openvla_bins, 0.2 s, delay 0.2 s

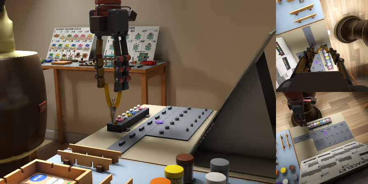R -70 -27 832, 2 98 21, -77 -12 62, 59. Camera 287, -2 -98 -21

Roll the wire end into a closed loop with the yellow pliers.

129 128 128 126 62 114 113
